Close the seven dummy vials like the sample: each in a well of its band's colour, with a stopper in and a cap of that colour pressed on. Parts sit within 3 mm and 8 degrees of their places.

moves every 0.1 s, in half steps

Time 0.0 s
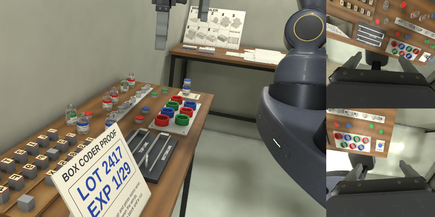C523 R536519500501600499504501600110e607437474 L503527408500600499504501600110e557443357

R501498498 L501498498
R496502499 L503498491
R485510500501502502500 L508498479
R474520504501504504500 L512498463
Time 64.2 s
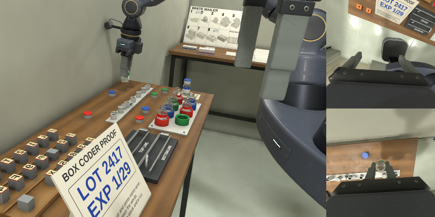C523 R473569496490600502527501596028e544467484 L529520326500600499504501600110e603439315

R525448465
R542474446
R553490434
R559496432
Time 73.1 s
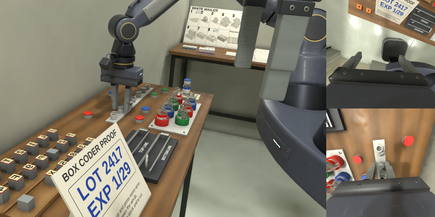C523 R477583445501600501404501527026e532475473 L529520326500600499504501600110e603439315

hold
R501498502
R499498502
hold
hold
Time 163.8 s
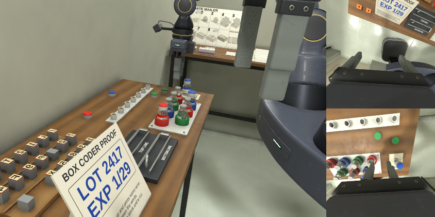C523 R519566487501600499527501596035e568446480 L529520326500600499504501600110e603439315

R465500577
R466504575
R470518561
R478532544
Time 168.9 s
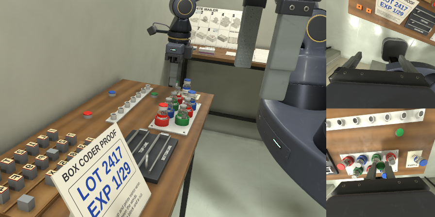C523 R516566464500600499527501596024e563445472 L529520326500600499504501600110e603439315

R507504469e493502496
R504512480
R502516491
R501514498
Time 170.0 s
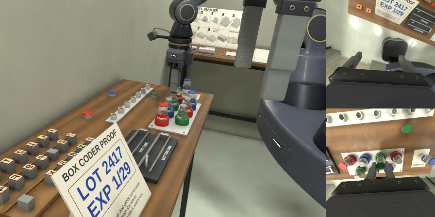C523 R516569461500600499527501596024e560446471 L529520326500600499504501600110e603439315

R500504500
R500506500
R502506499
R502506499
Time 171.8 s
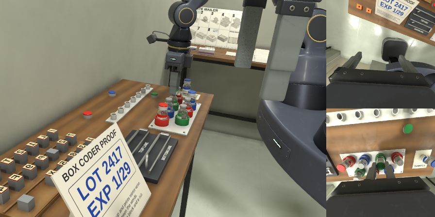C523 R516572461500600499527501596024e558448470 L529520326500600499504501600110e603439315

R504496499
hold
hold
hold
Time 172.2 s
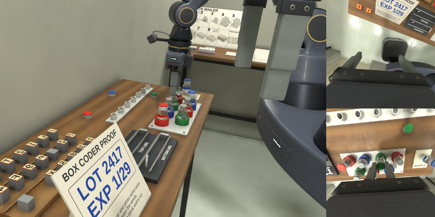C523 R516571460500600499527501596024e558447470 L529520326500600499504501600110e603439315

hold
hold
hold
R501500502
hold
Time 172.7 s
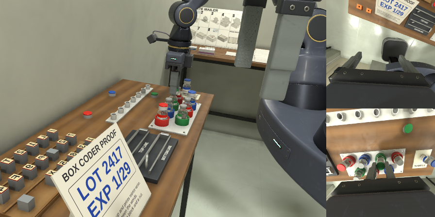C523 R516572461500600499527501596024e558447470 L529520326500600499504501600110e603439315

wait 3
R502500499
R502502499
hold
R502502499
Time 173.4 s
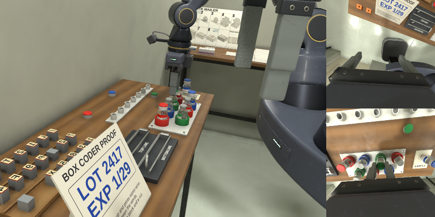C523 R516572461500600499527501596024e558448470 L529520326500600499504501600110e603439315

hold
hold
hold
R502502501
R501504502
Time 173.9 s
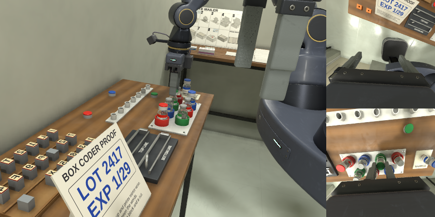C523 R516573461500600499527501596024e558448470 L529520326500600499504501600110e603439315

R501504502
R502504501
R502504501
R502504499
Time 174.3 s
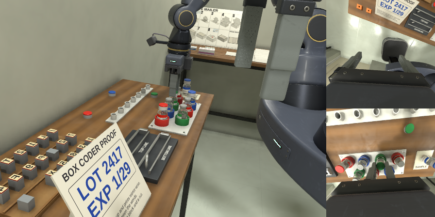C523 R516573461500600499527501596024e557448470 L529520326500600499504501600110e603439315

R502506501
R502506501
R502508501
R502510501
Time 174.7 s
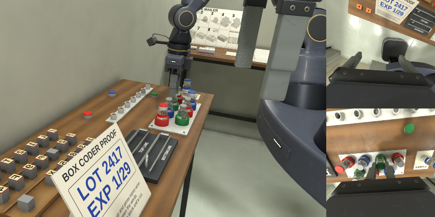C523 R516574461500600499527501596024e557448470 L529520326500600499504501600110e603439315

R502514501
R502516501
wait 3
R502512501
R502508501
R502504501
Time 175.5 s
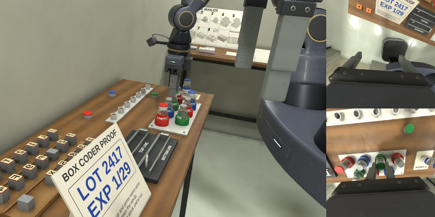C523 R516574461500600499527501596024e556449470 L529520326500600499504501600110e603439315

R502502501
R502498499
R504496499
hold
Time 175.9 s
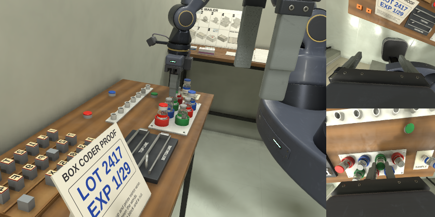C523 R516573461500600499527501596024e557448470 L529520326500600499504501600110e603439315

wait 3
R502500501
hold
hold
R502500499
R502500499499500498515
R502500499499500498511
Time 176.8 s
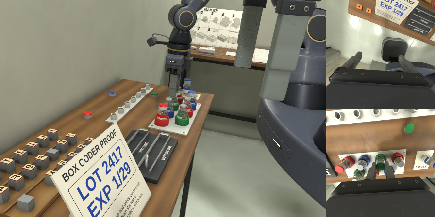C523 R516574461500600499527501596024e557448470 L529520326500600499504501600110e603439315

hold
hold
hold
hold
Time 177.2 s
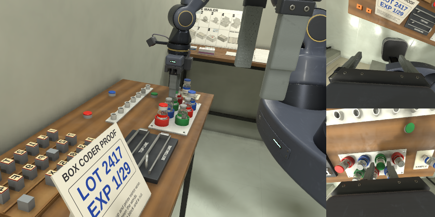C523 R516574461501600499527501596035e557449470 L529520326500600499504501600110e603439315

hold
hold
R501486502
R501474504
R497466509
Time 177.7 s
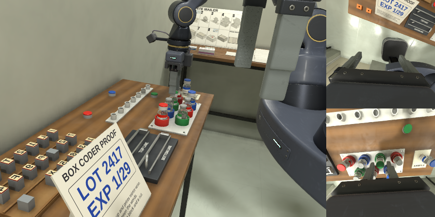C523 R516570461501600499527501596035e559447471 L529520326500600499504501600110e603439315

R491464519
R479478540
R468494560
R465500569
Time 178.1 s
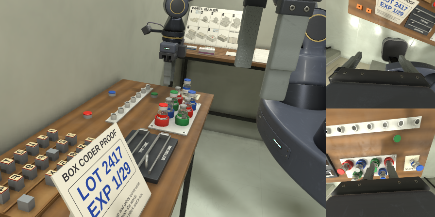C523 R511566471501600499527501596035e561447474 L529520326500600499504501600110e603439315

R464498574
R464500574
R465506569
R473522554
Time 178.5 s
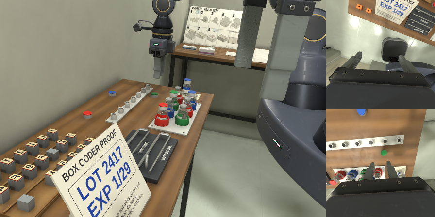C523 R503568486501600498527501596035e558452480 L529520326500600499504501600110e603439315

R483540534
R493550517
R497552505
R500546500
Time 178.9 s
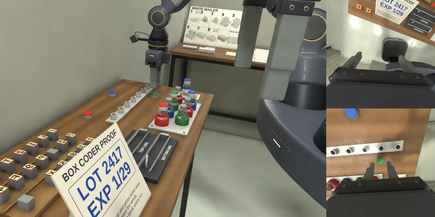C523 R501578490501600499527501596035e551459483 L529520326500600499504501600110e603439315

R501540498
R502534499
R502528501
R501520502
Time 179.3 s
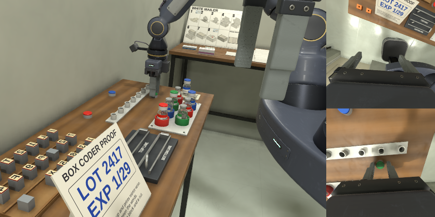C523 R501586490501600499527501596035e547463484 L529520326500600499504501600110e603439315

R502514499
hold
R502500499
hold
hold
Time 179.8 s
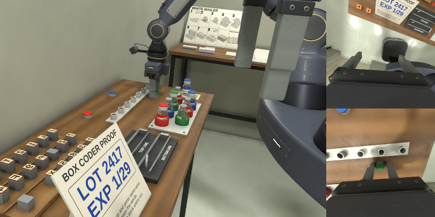C523 R501587490501600499527501596035e545464484 L529520326500600499504501600110e603439315

R502498499501500502492
hold
hold
hold
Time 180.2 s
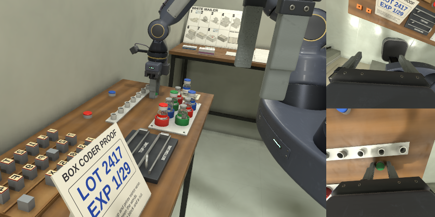C523 R501587490500600499527501596031e546464484 L529520326500600499504501600110e603439315

hold
R502500499500500500492
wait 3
R502498499500500500492
hold
hold
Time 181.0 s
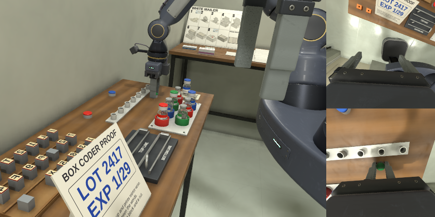C523 R501587490500600499527501596024e546464484 L529520326500600499504501600110e603439315

R500488500
R500476500
R501462498
R501452498
